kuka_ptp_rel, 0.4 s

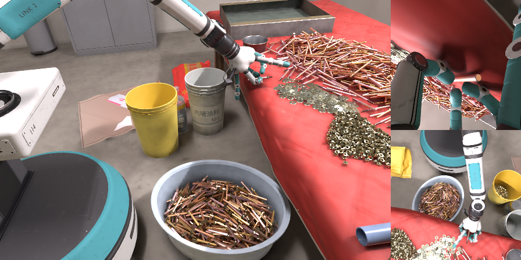R joints -26 58 73 -70 19 16, 820 291 457, 71 1 -71, 22 95 22, 18, tips 0 -17 130, 109 -35 133, 10 14 130, -10 14 130, -109 -35 133. Torso joints 252. Camera 505 -595 928, 5 79 -60, 99 -11 -7

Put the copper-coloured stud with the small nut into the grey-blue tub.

PTP_REL {A1 0.02, A2 0.11, A3 0.00, A4 -0.29, A5 -0.06, A6 0.29}
GRIP(23.5)
SET_thumb({thumb_x 0.0, thumb_y -3.8, thumb_z 2.5})
SET_index({index_x 2.2, index_y -0.8, index_z -2.4})
SET_middle({middle_x 2.1, middle_y 3.2, middle_z 1.7})
SET_ring({ring_x -2.1, ring_y 2.2, ring_z 1.7})
SET_little({little_x -1.0, little_y -0.7, little_z -1.3})
